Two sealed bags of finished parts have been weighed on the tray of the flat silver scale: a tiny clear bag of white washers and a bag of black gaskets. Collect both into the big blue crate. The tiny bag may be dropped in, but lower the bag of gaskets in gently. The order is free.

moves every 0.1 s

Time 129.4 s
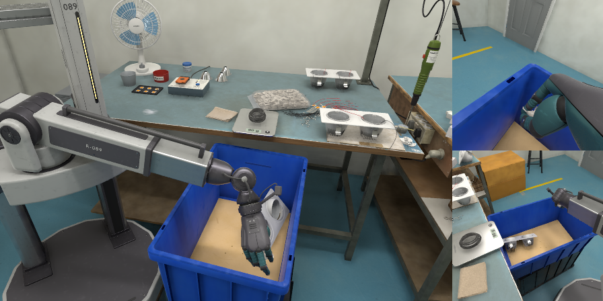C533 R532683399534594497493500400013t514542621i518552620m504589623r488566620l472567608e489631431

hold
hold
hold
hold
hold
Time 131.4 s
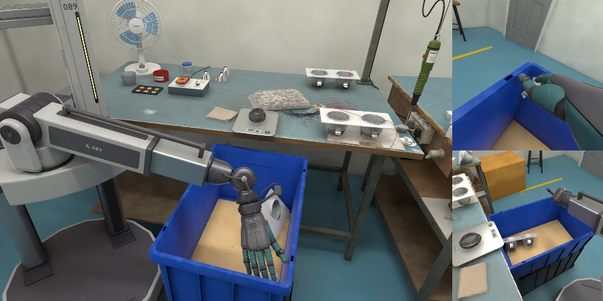C533 R533683399534594498494500400024t562594584i526634599m504632613r483627606l461609593e489631432

Rt497510488i500499500m500512490r500509492l500506494
R499499497t502495504i498466521m500497502r500502498l501500500
Rt502482517i495419515m500444515r502467516l502487511
Rt492472524i494406483m501402489r505418505l509447516
R500499499500499500500t477469522i495431463m501406459r507404473l517421493
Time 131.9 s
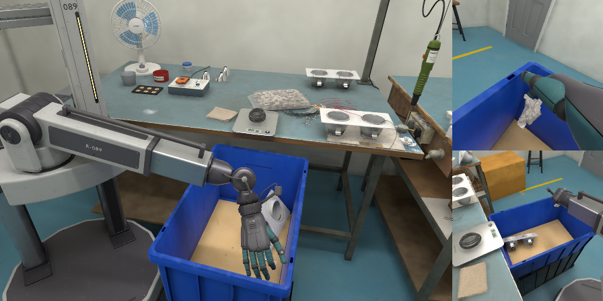C533 R532683399534594498493500400000t557588590i522561611m504581623r485595619l464598598e489631431

Rt478478513r507432455l517431468
Rt484489505i499493485l514465464
Rt491495500i499497489m500497490r501494485l507491480
Rt491496499i499498490m501497489r500498491l502498492
Rt493496499i500499492m502499489l501500497
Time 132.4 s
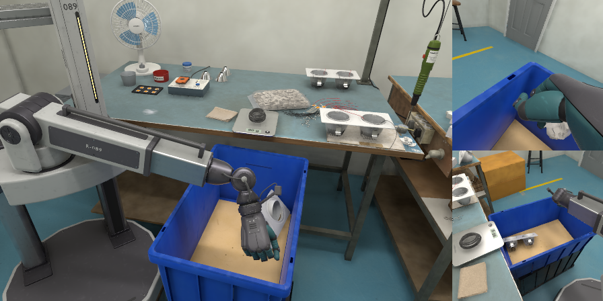C533 R532683399534594498494500400000t537561603i519531572m504530577r492527572l481528566e489630431

Rt495501497m502499492r500499497
Rt500500499i499500498m502499493r500500498
Rt498502498i500500498m503500495
Rt499502499
Rt500503499i500498500m503501496
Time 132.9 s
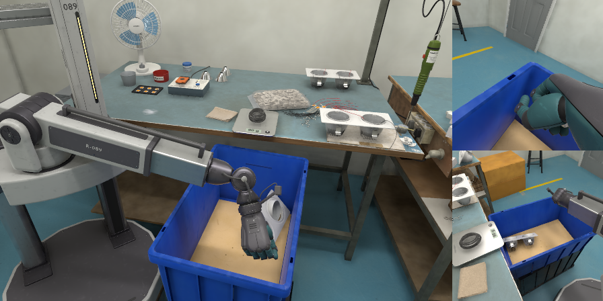C533 R532682399534594498494500400000t533560601i520534568m505527571r492526569l481528564e489630431

R499501500t500503499i499497500
R497503506t500504499i499497501m503503499
R494506515t500505498i499496501
R491510525t500506498i499496502m503504499
R490512531
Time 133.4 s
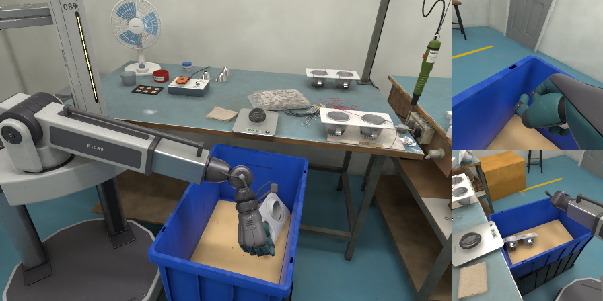C533 R530685405534594498494500400000t535561602i520534569m506528574r492526569l481528564e487633437

R490512531t500505499i498495502m502503498
R490511528i498495503
R492509522t499507498
R495506514t499508497i499495503
R497503506t499512493i499495502
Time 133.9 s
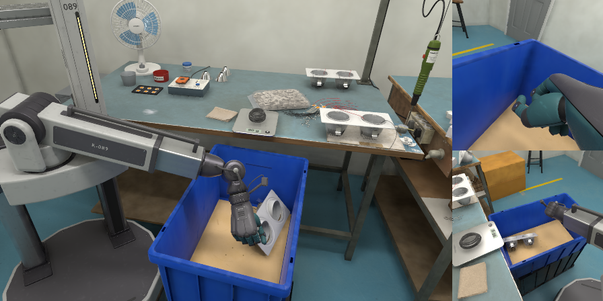C533 R526691419534594497494499400000t538558606i520534574m505529576r492526569l481528564e483637448

R499501502t498514491i498494502m503501495
Rt498512492i497491502m504503497
Rt497514490i496490497m504504499
Rt495517488i496492492m503501500
Rt494516488i498493487
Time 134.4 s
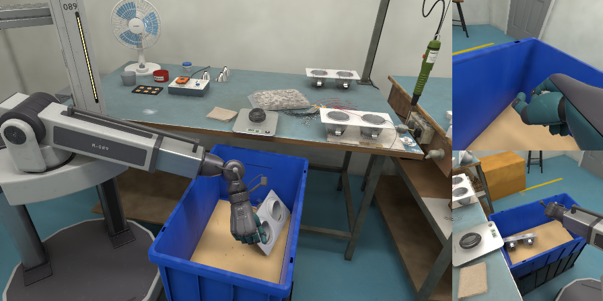C533 R526691420534594498494500400000t541564602i518532584m507530569r492526569l481528564e483637449

Rt494513491i499494486m501501503
Rt493511492i499494484
Ri499495483m500499504
Ri500496482
Ri501497484m500499506
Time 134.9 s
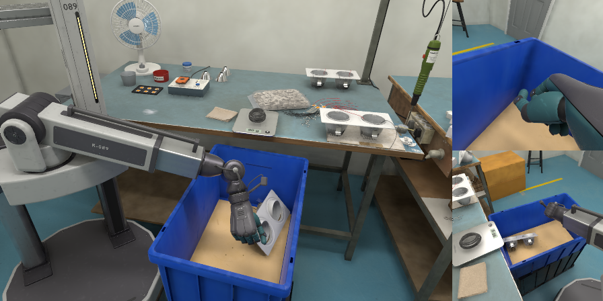C533 R526691420534594498494500400000t541567600i518530580m506532568r492526569l481528564e483637449

Rt492509494i501497483m501498507
Rt494498502i501501494m500498503
Rt498500502i501503505m501499505
Rt509510497i503525530m501509529r499502510l500501503
Rt517525486i506573535m500552554r496529542l496511523
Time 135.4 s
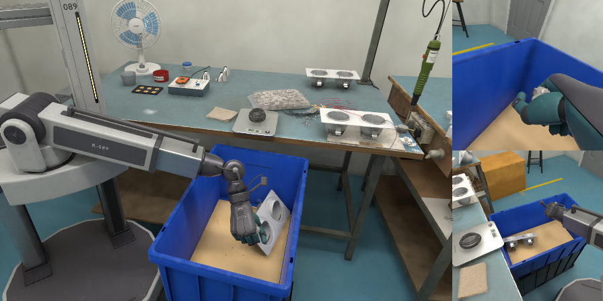C533 R526691420534594498494500400000t543564603i521535583m505532584r492527571l481529564e483637449

Rt516534477i506595520m500595531r491580545l486542538
Rt505532474i505585489m499596498r492603515l479579520
Rt496521481i501542480m500566475r495585482l484575497
Rt496509491m500529480l491545483
Rt498501499i500500501m500507494l498515489
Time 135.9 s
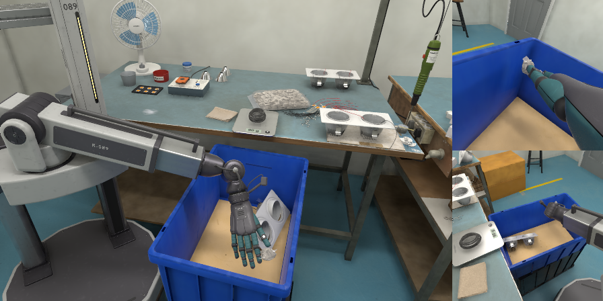C533 R526691420534594498494500400021t557604573i526635598m504645601r483638597l460612589e483637449

Rt499494508i502496505m500473518r500494506l499500500
Rt493486516i503485512m501418519r503444524l503475515
Rt483481518i503482513m501397487r507400502l513436510
Rt475484513i502487509m501418459r508404467l519425485
Rt477494503i501493504r506443450l515443467
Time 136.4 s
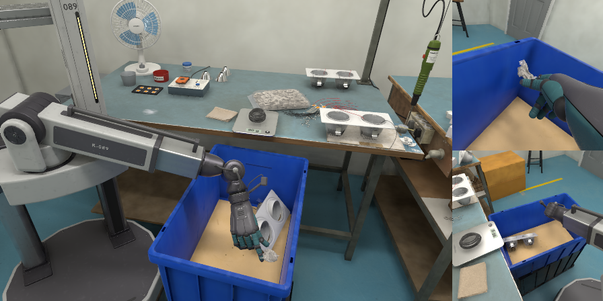C533 R526691420534594498494500400000t546585595i529618612m505541600r489544603l470553598e483637449

Rt488495500i500496502
Rt491494499i500495502m500497491l505494487
Rt498493497i499494503m500498492l502499494
Rt499489500r500500499l502500495
Rt499496499m500499497r500500499
